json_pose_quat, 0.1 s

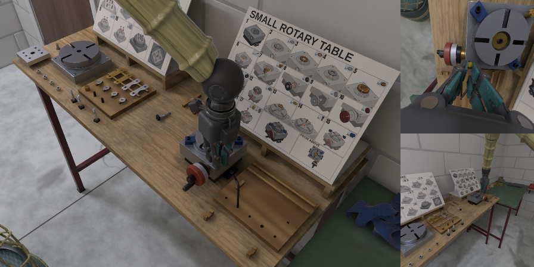R 649 -601 977, -1 0 -100, 95 -30 -1, 11. Base. Camera 181 -946 1650, 53 45 -71, 65 -76 0
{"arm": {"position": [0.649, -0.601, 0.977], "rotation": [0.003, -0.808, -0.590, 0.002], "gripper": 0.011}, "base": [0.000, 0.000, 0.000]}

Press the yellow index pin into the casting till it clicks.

{"arm": {"position": [0.649, -0.602, 0.974], "rotation": [0.002, -0.808, -0.589, 0.002], "gripper": 0.000}}
